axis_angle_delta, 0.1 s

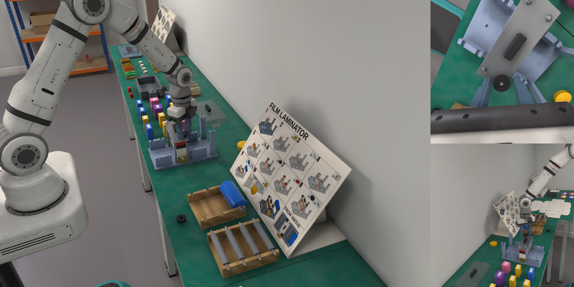R 554 144 130, 0 0 -100, 84 55 0, 39. Base. Camera 205 -889 789, 35 76 -55, 90 -43 -3

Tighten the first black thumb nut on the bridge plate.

position: 0.0 0.0 0.0; rotation: 0.00 0.01 1.00 30.0
